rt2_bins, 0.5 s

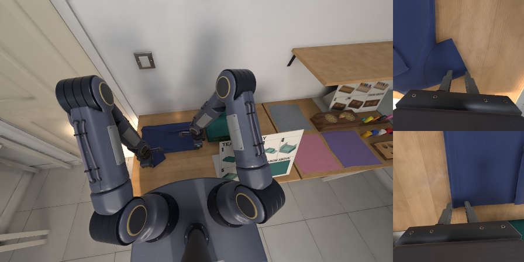R 416 -66 31, 0 -1 -100, 100 0 0, 30. L 340 220 32, 0 0 -100, -100 0 0, 30. Base. Head -8 58. Camera 42 -9 809, 52 -7 -85, -14 -99 0

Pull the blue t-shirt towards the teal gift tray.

0 129 128 121 128 128 128 185 127 128 121 128 128 128 186 128 128 128 128 128
